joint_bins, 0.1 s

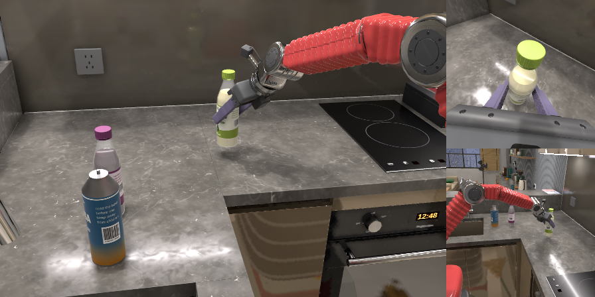R joints -20 37 76 20 24 -27, 799 330 1003, 60 38 -71, 53 -85 0, 59. Camera -326 540 1479, 88 -16 -45, -17 -99 1

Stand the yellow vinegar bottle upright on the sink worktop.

125 130 125 131 130 123 98
